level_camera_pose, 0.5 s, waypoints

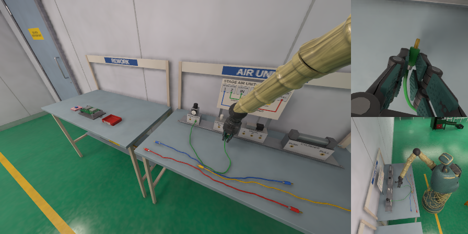R 330 516 562, 7 97 22, 79 8 -61, 13. Base. Camera 600, 0 54 84, 100 0 0
R583629391507597522579508439013 B500500500

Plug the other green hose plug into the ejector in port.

R576634409504600508589500455000
